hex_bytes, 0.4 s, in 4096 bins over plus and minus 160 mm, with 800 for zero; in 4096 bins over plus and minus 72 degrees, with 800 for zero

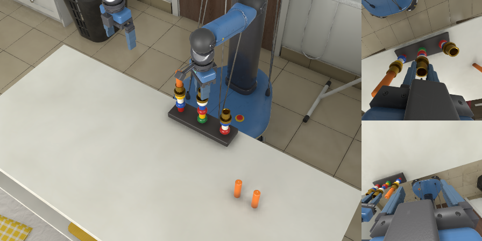R -234 892 1066, 0 100 0, -74 0 67, 94. L 30 1036 949, -1 100 0, 44 0 -90, 29. Camera 1217, -3 78 62, 100 4 0

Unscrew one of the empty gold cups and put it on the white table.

8007FF800800800800000801801800800800800861
